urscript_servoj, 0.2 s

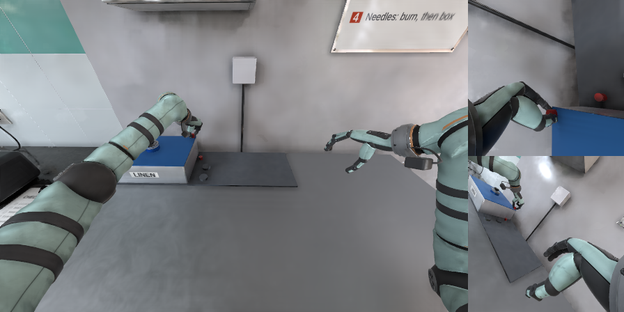R joints 46 44 17 117 107 -120 52, 515 -270 188, 20 26 -94, 86 41 30, 62, tips 13 2 105, 18 77 105, 3 77 105. L joints 88 34 -42 47 74 -74 -1, 764 194 112, 27 34 -90, -78 63 0, 2, tips 14 -29 104, 13 -50 105, 6 -38 53. Torso joints 202. Base. Head 1 27. Camera 181 1 446, 79 2 -61, 2 -100 -1
servoj([0.8058, 0.7732, 0.2916, 2.0371, 1.8680, -2.0996, 0.8998]) # right
rq_move(60) # right
set_thumb([0.013, 0.002, 0.105]) # right
set_index([0.018, 0.077, 0.105]) # right
set_middle([0.003, 0.077, 0.105]) # right
servoj([1.5319, 0.5988, -0.7286, 0.8203, 1.2861, -1.2942, -0.0184]) # left
rq_move(248) # left
set_thumb([0.014, -0.029, 0.104]) # left
set_index([0.013, -0.050, 0.105]) # left
set_middle([0.006, -0.038, 0.053]) # left
set_torso([0.202])
set_base([0.000, 0.000, 0.0000])
set_head([0.0247, 0.4734])

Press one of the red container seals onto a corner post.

servoj([0.8047, 0.7731, 0.2919, 2.0385, 1.8680, -2.0994, 0.9003]) # right
rq_move(59) # right
set_middle([0.004, 0.077, 0.105]) # right
servoj([1.5336, 0.5993, -0.7282, 0.8202, 1.2869, -1.2975, -0.0174]) # left
rq_move(255) # left
set_thumb([0.017, -0.056, 0.092]) # left
set_index([0.020, -0.021, 0.090]) # left
set_middle([0.006, -0.037, 0.053]) # left
set_base([0.000, 0.000, 0.0002])
set_head([0.0266, 0.4745])
